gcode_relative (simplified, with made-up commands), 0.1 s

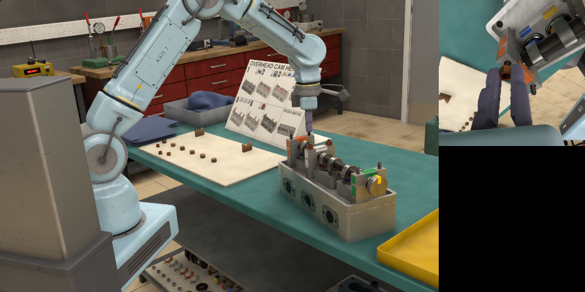R 476 -372 176, 1 0 -100, -97 -25 0, 12. Base. Camera -688 -627 535, 87 39 -32, 38 -92 -9

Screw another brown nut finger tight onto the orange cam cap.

G91 G1 X-0.1 Y-0.1 Z-0.6 A0.0 B0.0 C0.0 S0.0
